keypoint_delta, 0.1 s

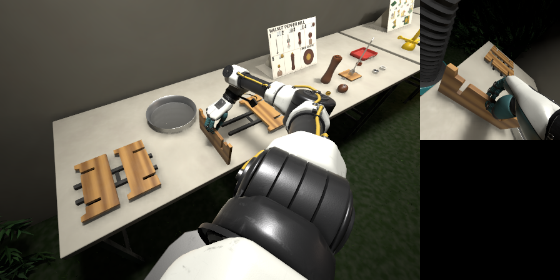R 25 594 554, -8 100 -5, -86 -9 -51, 6, tips 15 46 122, 22 66 125, 6 66 124, -10 43 56, -22 42 51. Base. Head -55 50. Camera 702, 0 77 64, 100 0 0

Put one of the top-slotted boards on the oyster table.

R499501500496499497505500502t504530482i498479492m500483493r500500500l500500500 B500500500
